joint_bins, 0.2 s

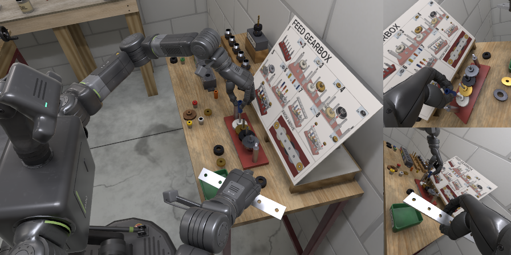R joints 106 59 -82 118 -96 43 -162, 508 -107 138, 25 28 -93, 62 69 37, 26, tips 15 25 124, 24 66 126, 6 67 125, -10 43 56, -22 42 51. L joints 106 51 -77 92 88 -68 14, 591 206 130, 2 -6 -100, -87 49 -5, 7, tips 16 -34 124, 24 -54 125, 6 -57 125, -10 -43 56, -22 -42 51. Torso joints 184. Base. Camera 404 -448 782, 2 67 -74, 98 -14 -10

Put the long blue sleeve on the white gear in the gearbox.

128 128 128 128 128 128 128 30 128 128 128 128 128 128 128 128 128 128 128 128 128 128 128 127 128 128 129 128 129 128 0 128 128 128 128 128 128 128 128 128 128 128 128 128 128 128 128 128 128 128
